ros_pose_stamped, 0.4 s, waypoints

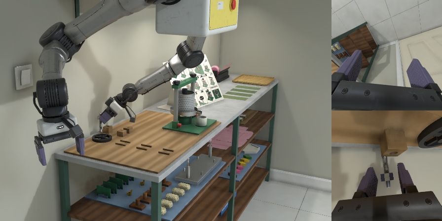R 553 -215 75, 62 34 -71, -48 88 0, 44. L 168 517 228, -3 -9 -100, 53 84 -9, 94. Base. Camera -572 1347 668, 44 -85 -28, -89 -46 2
right_pose: {position: {x: 0.5533, y: -0.2154, z: 0.0747}, orientation: {x: -0.228, y: 0.895, z: 0.097, w: 0.370}}
right_gripper: {position: 0.0438}
left_pose: {position: {x: 0.1684, y: 0.5166, z: 0.2282}, orientation: {x: -0.279, y: -0.959, z: 0.046, w: 0.005}}
left_gripper: {position: 0.0940}
base: {forward: 0.0000, left: 0.0000, turn_left: 0.000}

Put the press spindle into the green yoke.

right_pose: {position: {x: 0.5543, y: -0.2147, z: 0.0694}, orientation: {x: -0.228, y: 0.896, z: 0.096, w: 0.369}}
right_gripper: {position: 0.0198}
left_pose: {position: {x: 0.1683, y: 0.5166, z: 0.2282}, orientation: {x: -0.279, y: -0.959, z: 0.046, w: 0.005}}
base: {forward: 0.0000, left: 0.0001, turn_left: 0.000}
